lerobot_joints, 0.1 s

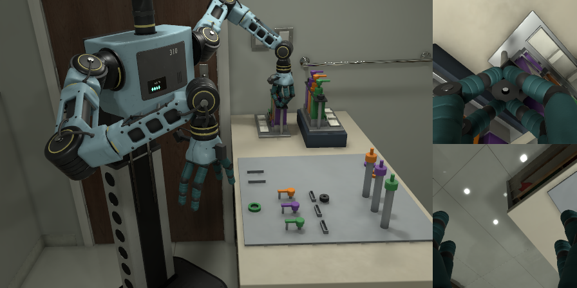R joints 56 45 -44 104 70 -114 -44, 471 -231 247, 0 0 -100, 0 100 0, 112, tips 19 -66 131, 19 66 131, -19 66 131, -19 -66 131. L joints 45 127 -85 110 106 -53 -31, 187 592 158, -1 1 -100, -98 18 1, 0, tips 20 5 130, 19 -9 131, -19 -5 130, -19 8 130. Torso joints 786. Base. Camera 983 -803 720, -58 69 -43, 78 63 -4
{"right_j1.pos": 55.6, "right_j2.pos": 44.7, "right_j3.pos": -44.0, "right_j4.pos": 104.4, "right_j5.pos": 70.2, "right_j6.pos": -114.0, "right_j7.pos": -44.3, "right_grip.pos": 100, "right_thumb_x.pos": 18.6, "right_thumb_y.pos": -65.9, "right_thumb_z.pos": 131.2, "right_index_x.pos": 18.6, "right_index_y.pos": 65.7, "right_index_z.pos": 131.2, "right_middle_x.pos": -18.6, "right_middle_y.pos": 65.7, "right_middle_z.pos": 131.2, "right_ring_x.pos": -18.6, "right_ring_y.pos": -65.7, "right_ring_z.pos": 131.2, "left_j1.pos": 45.3, "left_j2.pos": 127.4, "left_j3.pos": -84.7, "left_j4.pos": 110.1, "left_j5.pos": 105.9, "left_j6.pos": -52.9, "left_j7.pos": -31.3, "left_grip.pos": 0, "left_thumb_x.pos": 20.1, "left_thumb_y.pos": 5.5, "left_thumb_z.pos": 129.9, "left_index_x.pos": 18.6, "left_index_y.pos": -9.3, "left_index_z.pos": 130.6, "left_middle_x.pos": -18.6, "left_middle_y.pos": -5.1, "left_middle_z.pos": 129.9, "left_ring_x.pos": -18.6, "left_ring_y.pos": 7.7, "left_ring_z.pos": 130.1, "t1.pos": 786.0, "forward.pos": 0.0, "left.pos": 0.0, "turn_left.pos": 0.0}

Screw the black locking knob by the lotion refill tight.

{"right_j1.pos": 55.5, "right_j2.pos": 44.8, "right_j3.pos": -44.0, "right_j4.pos": 104.5, "right_j5.pos": 70.2, "right_j6.pos": -114.0, "right_j7.pos": -44.3, "right_grip.pos": 100, "right_thumb_x.pos": 18.6, "right_thumb_y.pos": -65.8, "right_thumb_z.pos": 131.2, "right_index_x.pos": 18.6, "right_index_y.pos": 65.7, "right_index_z.pos": 131.2, "right_middle_x.pos": -18.6, "right_middle_y.pos": 65.7, "right_middle_z.pos": 131.2, "right_ring_x.pos": -18.6, "right_ring_y.pos": -65.7, "right_ring_z.pos": 131.2, "left_j1.pos": 48.1, "left_j2.pos": 127.4, "left_j3.pos": -86.0, "left_j4.pos": 110.4, "left_j5.pos": 104.3, "left_j6.pos": -54.2, "left_j7.pos": -59.1, "left_grip.pos": 0, "left_thumb_x.pos": 19.0, "left_thumb_y.pos": -0.8, "left_thumb_z.pos": 127.1, "left_index_x.pos": 18.6, "left_index_y.pos": 2.4, "left_index_z.pos": 125.6, "left_middle_x.pos": -18.6, "left_middle_y.pos": 4.8, "left_middle_z.pos": 124.9, "left_ring_x.pos": -18.6, "left_ring_y.pos": -3.1, "left_ring_z.pos": 125.6, "t1.pos": 786.0, "forward.pos": 0.1, "left.pos": 0.1, "turn_left.pos": 0.0}
